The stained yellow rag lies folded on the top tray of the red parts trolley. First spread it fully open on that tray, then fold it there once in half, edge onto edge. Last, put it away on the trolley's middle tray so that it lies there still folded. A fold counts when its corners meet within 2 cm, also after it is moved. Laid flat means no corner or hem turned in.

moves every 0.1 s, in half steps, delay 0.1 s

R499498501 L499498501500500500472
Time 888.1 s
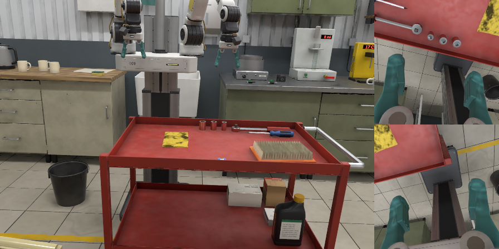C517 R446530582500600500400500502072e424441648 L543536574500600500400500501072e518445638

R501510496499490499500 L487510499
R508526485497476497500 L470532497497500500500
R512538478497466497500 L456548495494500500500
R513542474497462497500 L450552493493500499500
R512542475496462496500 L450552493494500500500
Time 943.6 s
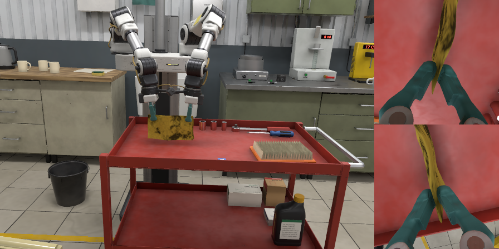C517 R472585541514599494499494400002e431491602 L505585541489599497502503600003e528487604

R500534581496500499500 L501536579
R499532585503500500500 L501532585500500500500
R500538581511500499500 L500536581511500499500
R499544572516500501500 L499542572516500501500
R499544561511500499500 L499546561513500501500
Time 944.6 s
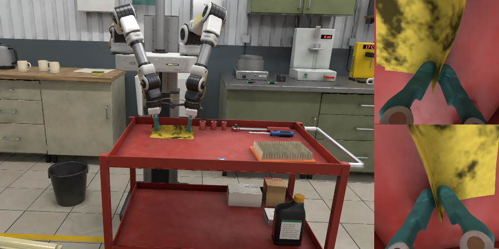C517 R473605571514599499498500400002e434488603 L506605570489599499502501600003e529485605

L500500503501500499500
hold
hold
R499498510500500500540 L499498510500500500540
R500498518500500500540 L500496518500500500540
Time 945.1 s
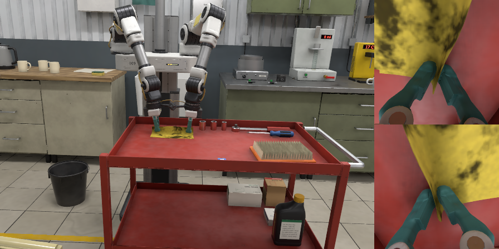C517 R473606572514599499498500400002e435489603 L506606571490599500502500600003e528485604

R500496524500500500540 L498496526500500500540
R500494527500500500540 L498496526500500500540
R498494526500500500540 L498494523500500500537
R498494523500500500527 L498492523
R499494513
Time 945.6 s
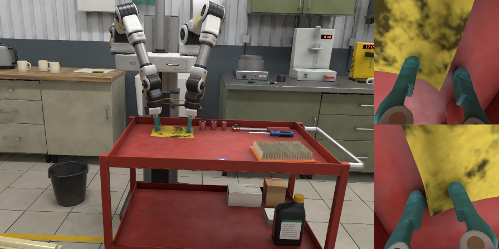C517 R473605577514599499498500400040e436486605 L506606576490599500502500600043e528483605

L499496507
hold
hold
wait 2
R499470501500500500528 L499470501500500500528
R496442496 L500442497
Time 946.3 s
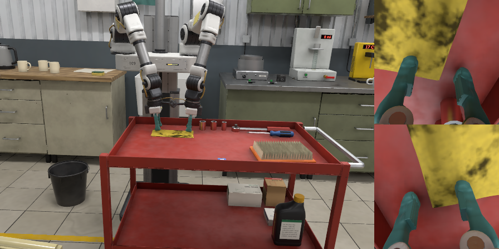C517 R473605578514599499498500400043e437485605 L506605578490599500502500600044e527482605

R488426481 L506426481
R478426464 L514424464
R469430448 L520428445
R467438441 L522436439
R477460460503500500500 L515458460
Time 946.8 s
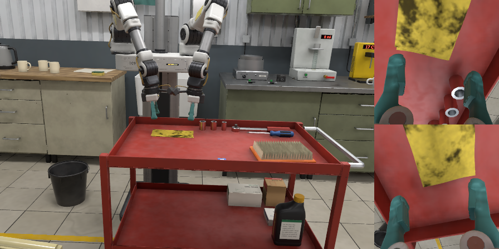C517 R469589572514599499498499400071e430475607 L508589571490599500502500600072e532473612

R489482482 L506480484500498500500
L501494499
hold
hold
R516508503499500501472 L530494530500490500500
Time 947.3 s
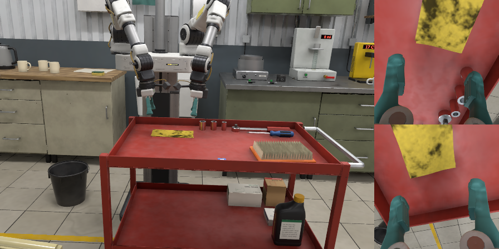C517 R466584566514599500498501400071e426474607 L511584566490599500501500600072e534472613

R530518506499500507500 L561488558500478500500
R540524506499502510500 L579482577500472500500
R540524506498502509500 L580482578500472500500
R538524505499502507500 L579482577500472500500
R537524504499502507500 L579484574500472500500
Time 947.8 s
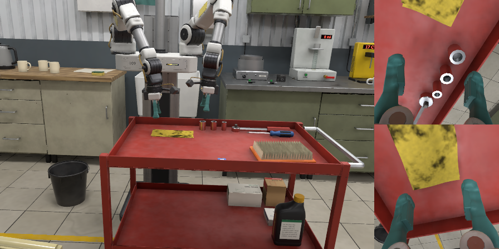C517 R473588567509600500498500400045e434478607 L524581578490599498484500599072e539464622

R537526504499502507500 L579482574500472500500
R536524505499500507500 L579482577501472499500
R534524504499500507500 L577482575501472499500
R530524503 L577484575500472500500
R524526503499502504500 L577484575501472501500
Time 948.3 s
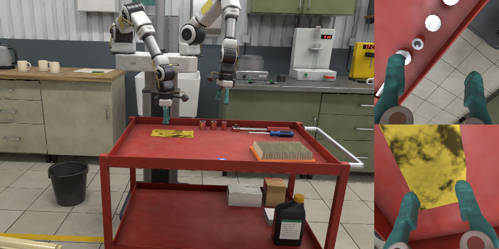C517 R483595567502600500497500400043e444486607 L544577596491599495461501592072e546457638

R520526505 L577482575501472501500
R517526505 L577482575501472499500
R513524504 L579482574501472499500
R511524502 L577484575500472500500e512498565
R509524502 L573484571500474500500e510502560
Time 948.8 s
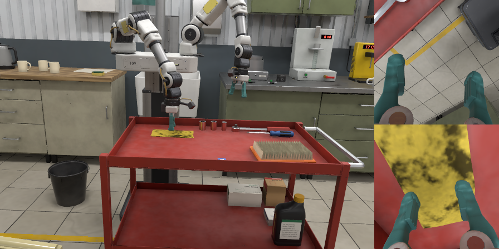C517 R488602568500600500496500400043e449494608 L564573615492599493440500580072e550454654

R506514503 L548488549500482500500e506502538
R501504501 Le503500511
L500498503501498499500
L497498500
hold
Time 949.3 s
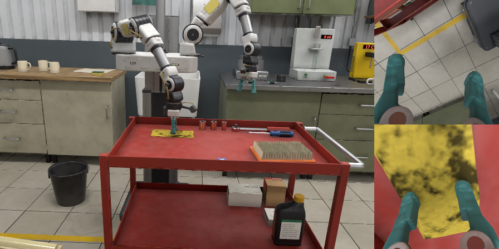C517 R490605568500600499496500400043e450498608 L574571624492599492430500572072e551454662

R497502503
R497508503
R499512501
R499510501
hold
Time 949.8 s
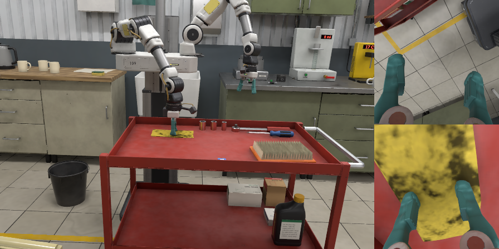C517 R490606568500600499496499400043e450499608 L574571624493599493430500572072e551454662

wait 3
R497506503
hold
R497504503503500500500
hold
R497504500501500501490
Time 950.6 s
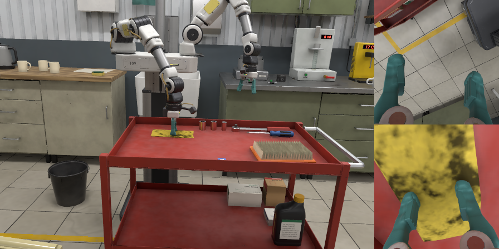C517 R490606568500600500496500400043e450499608 L574571624493599493430500572072e551454662

R497504497500500500490
R497504494500500500490
R497504492
R497504492
R497504494503500500490
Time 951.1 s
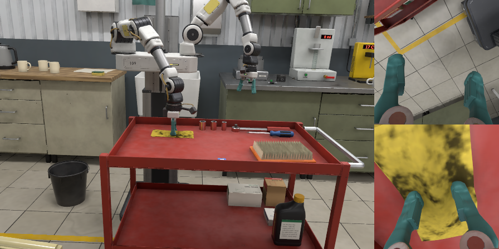C517 R490606566500600499496499400033e450500608 L574571624493599493430500572072e551454662

R497504492503500500490
R497504494500500500490
R497504494500500500490
R497504494500500500492
R497504494500500500493
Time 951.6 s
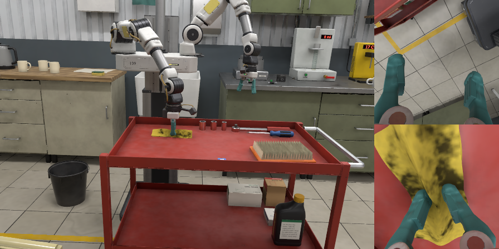C517 R490607564500600500496500400009e450502607 L574571624493599493430500572072e551454662

R498502493
R498502496501500499495
hold
hold
hold
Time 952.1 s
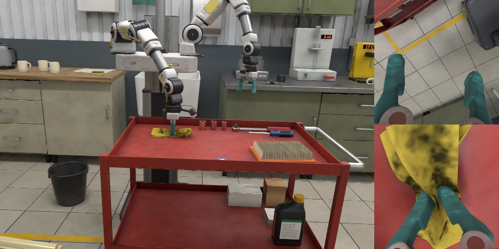C517 R490607563501600500496500400002e449504607 L574571624493599493430500572072e551454662

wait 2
R497484503
R497468506
R499454507500500503500
R499454507
R500468506
hold
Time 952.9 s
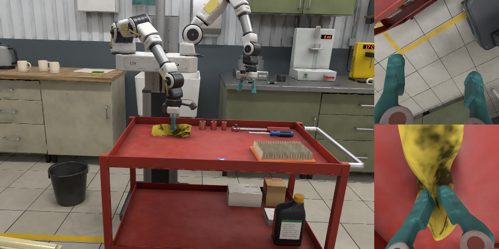C517 R490600563499600500496500400002e449497607 L574571624493599493430500572072e551454662

hold
hold
hold
hold
hold
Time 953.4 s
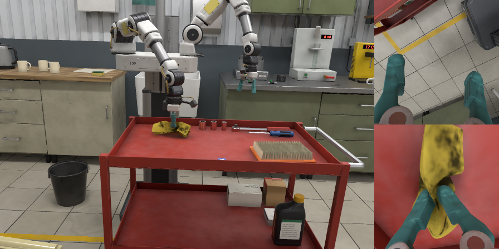C517 R490598563499600500496500400002e449495608 L574571624493599493430500572072e551454662

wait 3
R497470516
R499440528
R505418539497500497500
R511414545496500496500
R521412551493498493500
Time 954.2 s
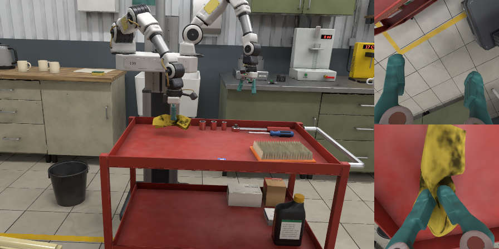C517 R490589568500600499496499400002e448485610 L574571624493599493430500572072e551454662

R530408554490498491500
R537406558487498491500
R538404559485500489500
R540404560484500488500
R540404560485498487500
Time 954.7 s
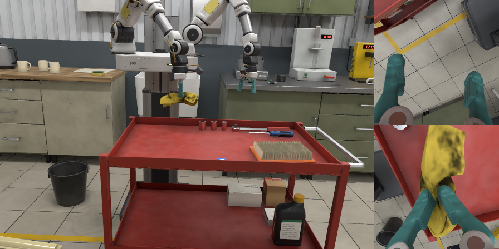C517 R498567580508599489497489401002e447464622 L574571624493599493430500572072e551454662

R541406559485498487500
R541406559485498487500
R541404559484498488500
R541404559484498488500
R541406559484500488500
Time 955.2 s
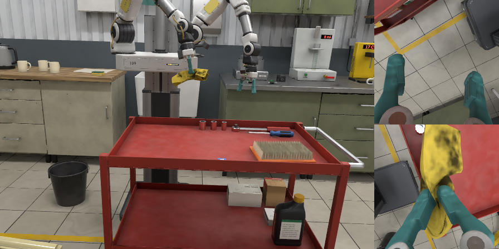C517 R508544594519595476496476403002e443449639 L574571624493599493430500572072e551454662

R540406560484500488500
R540406557484498488500
R540406557484498488500
R541406556485498487500
R537412552485500487500
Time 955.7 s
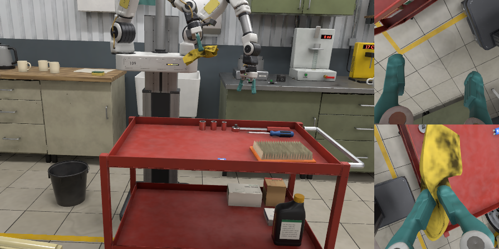C517 R519521609529589463494464407002e437442654 L574571624493599493430500572072e551454662

R523442534
R508476515
R500496503499498499500
hold
hold
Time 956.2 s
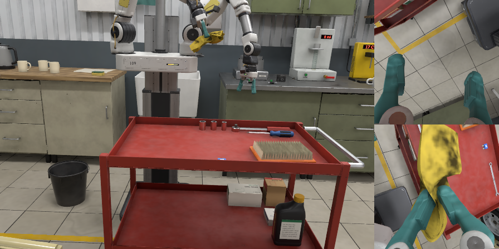C517 R524509616534584458492458410002e434440659 L574571624493599493430500572072e551454662

R497498500
hold
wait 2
R497502500 L497502500
R497510500e504512498 L497510500e503514503
R497520500e501524499 L499518501e500524503
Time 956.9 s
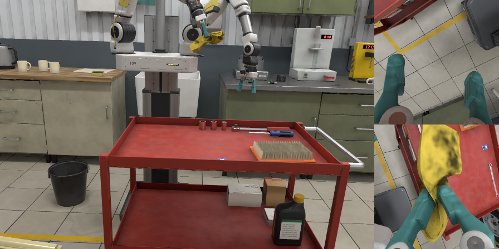C517 R524509616534584458492458410002e434440659 L574572624493599493430500572072e551454662

R499528501e501534499 L499526501e499532501
R499534501e501540499 L499534501e500538500
R497542500e503544500 L497544500e503546500
R497552500e504548498 L497552500e507552498
R497556500e506548497 L497554500e508554497
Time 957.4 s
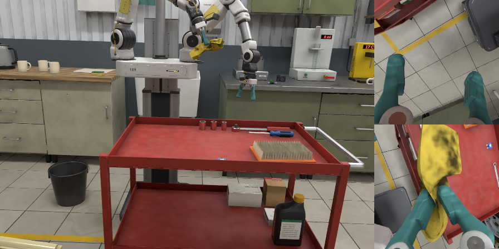C517 R524518616534584458492458410002e434448658 L574581624493599493430500572072e551462662

R497552500e506546497 L500552500e506552497
R496546502e503546500 L499546499e504548498
R496544502e503546500 L497544500e500546500
R497542503e501546499 L496542502e500546500
R499542501e501546499 L499540501e499544501
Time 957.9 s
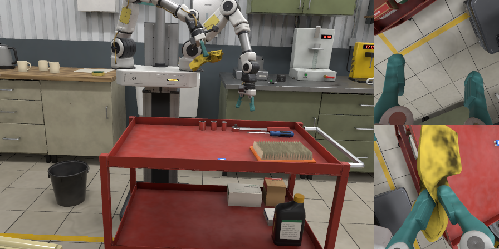C517 R524531616534584458492458410002e435459658 L574594624493599493430500572072e552474661

R497542500e504546498 L499542501e500546500
R497542500e503546500 L500542500e500546500
R497544500e503546500 L497544500e503548500
R499544501e504546498 L497542500e501546501
R499542501e503546497 L497542500e500544500
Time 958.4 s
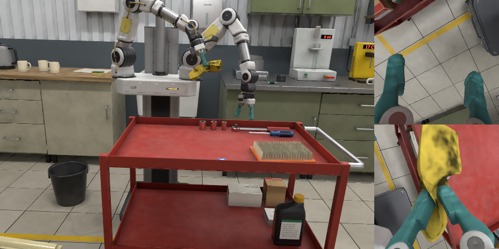C517 R524542616534584458492458410002e435471658 L574605624493599493430500572072e552485661

R497544500e501546499 L499544501e501546499
R497542500e503546500 L499544501e500546500
R497540500e503546500 L497542500e500546503
R499542501e501546499 L497542500e501546501
R499542501e501546499 L499542501e500544500
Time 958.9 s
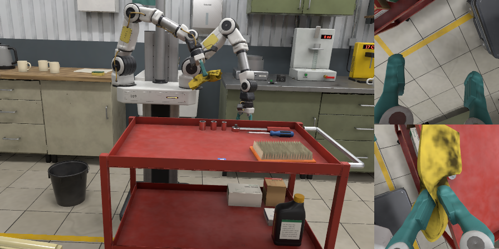C517 R524553616534584458492458410002e435482658 L574616624493599493430500572072e552497661

R497544500e503546500 L500544500e500546500
R497544500e503546500 L500544500e500546500
R497544500e501546499 L497544500e501546501
R499544501e501546499 L497542500e501546501
R499544501e503546500 L497542500e501546501
